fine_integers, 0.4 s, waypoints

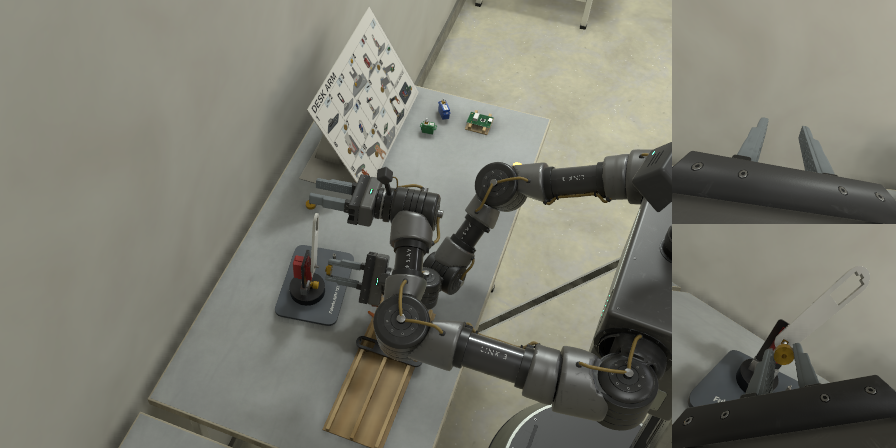R 706 75 115, 98 20 3, 12 -69 71, 26. L 726 76 380, 98 20 4, 21 -95 -25, 44. Base. Camera 176 1032 1657, 30 -55 -78, -90 -43 -3
70618,7545,11527,17021,9255,19119,2589,72585,7595,37952,-19774,469,-19989,4367,0,0,0

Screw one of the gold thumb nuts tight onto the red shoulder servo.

72295,7934,11705,17237,9376,18903,0,72581,7587,37956,-19773,469,-19987,4367,-7,0,0
